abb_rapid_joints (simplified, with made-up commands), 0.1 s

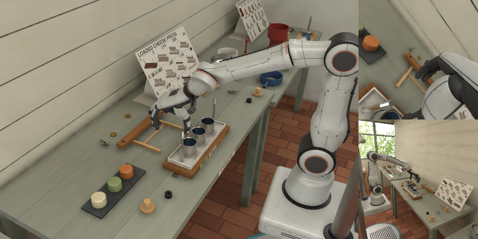R joints -5 -6 121 -28 33 4, 586 16 968, 2 -18 -98, 100 6 1, 98, tips 21 8 177, 34 126 178, 9 130 178, -14 57 94, -30 55 85. Torso joints 419. Camera 95 1032 1772, 34 -75 -56, -91 -41 0
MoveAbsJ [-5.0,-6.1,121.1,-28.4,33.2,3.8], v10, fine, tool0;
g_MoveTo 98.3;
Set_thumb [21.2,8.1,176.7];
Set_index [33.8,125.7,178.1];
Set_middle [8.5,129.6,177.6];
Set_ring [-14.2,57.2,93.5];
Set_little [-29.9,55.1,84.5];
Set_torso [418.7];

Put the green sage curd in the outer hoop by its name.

MoveAbsJ [-6.9,0.5,114.2,-24.7,32.8,2.0], v300, fine, tool0;
g_MoveTo 76.0;
Set_thumb [21.2,20.7,176.7];
Set_index [33.8,113.9,178.1];
Set_middle [8.5,117.6,177.7];
Set_ring [-14.3,57.1,93.5];
Set_little [-29.8,55.6,84.1];
